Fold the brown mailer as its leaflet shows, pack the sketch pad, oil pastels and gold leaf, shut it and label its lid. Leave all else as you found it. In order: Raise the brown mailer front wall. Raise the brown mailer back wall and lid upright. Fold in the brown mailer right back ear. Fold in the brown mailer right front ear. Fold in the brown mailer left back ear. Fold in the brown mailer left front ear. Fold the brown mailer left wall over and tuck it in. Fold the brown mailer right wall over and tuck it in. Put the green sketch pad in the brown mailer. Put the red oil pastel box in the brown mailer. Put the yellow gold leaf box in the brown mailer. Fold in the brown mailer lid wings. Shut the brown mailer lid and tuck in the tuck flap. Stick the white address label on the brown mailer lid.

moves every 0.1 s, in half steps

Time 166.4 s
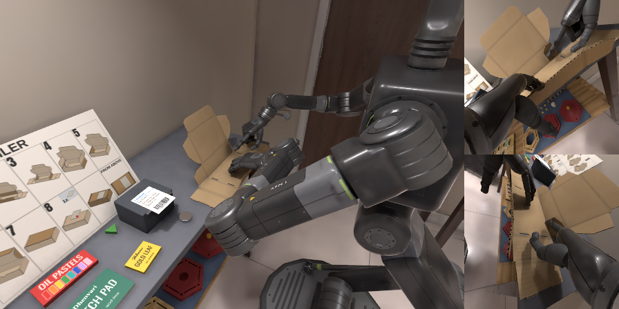C534 R526639474492600495414491450003t555574595i536644595m505540564r490537559l476537554e626596494 L520639426484598515579522443096t515512623i521394624m504394626r487393621l472395602e506601336

Rt499499501i489505494
Ri489504493
Ri489503494
Rt500500499
Rt501501499i499503495 Lm499504501
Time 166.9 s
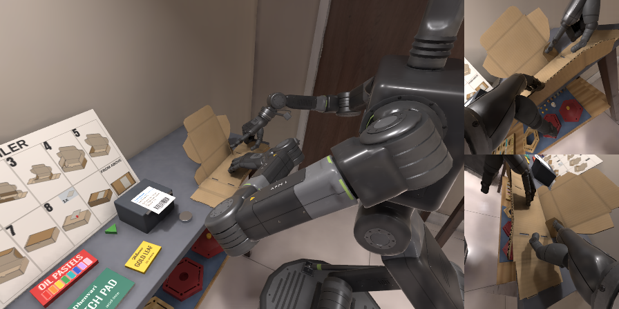C534 R526639474492600495414491450006t554573596i519649589m505540564r490537559l476537554e626596494 L520639426484598515579522443096t515512623i521394624m504393626r487393621l472395602e506601336

Ri509503496
Rt501501499i512501498
Rt501500499i512497503
Rt501500499i511495506
Rt501500499i506497504
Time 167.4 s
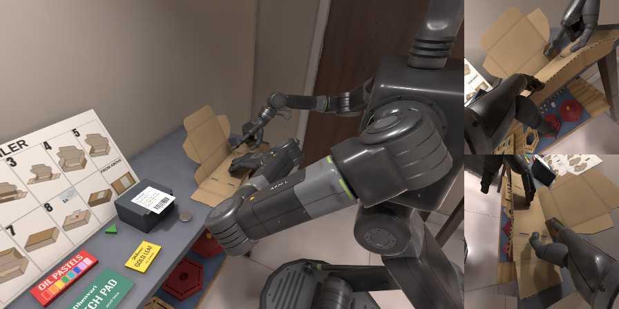C534 R526639474492600495414491450004t556574594i534647592m505540564r490537559l476537554e626596494 L520639426484598516579522443096t515512623i521394624m504394626r487393621l472395602e506601336

Rt501500499i498501500
Rt500500501i489503497 Lm500504500
Rt498500502i489504495
Ri489504493
Rt498499501i490504493
